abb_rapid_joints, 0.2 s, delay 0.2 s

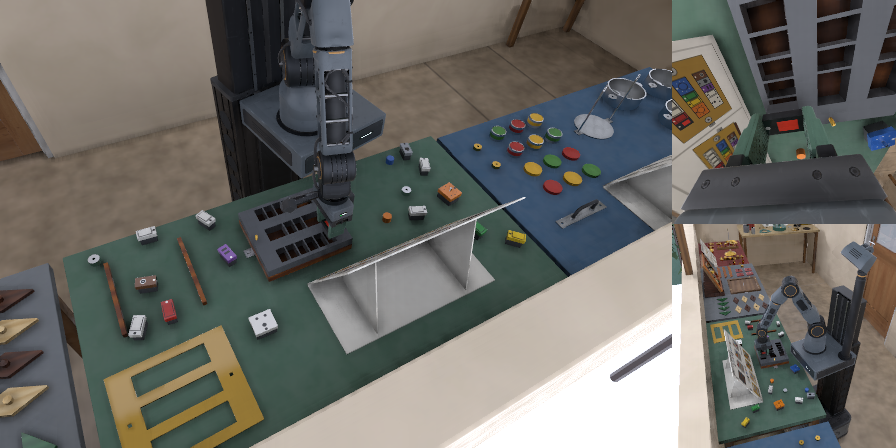R joints 27 26 131 0 24 75, 357 -155 96, 0 0 -100, -98 20 0, 44. Torso joints 568. Base. Camera 837 -615 919, -45 44 -78, 65 76 6
MoveAbsJ [27.5,25.8,130.8,-0.4,23.5,74.5], vmax, fine, tool0;
g_MoveTo 43.8;
Set_torso [568.3];
Set_base [0.0,0.0,0.0];

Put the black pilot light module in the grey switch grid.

MoveAbsJ [27.4,30.5,130.2,-0.4,19.4,74.7], vmax, fine, tool0;
g_MoveTo 33.9;
Set_base [0.1,0.0,0.0];
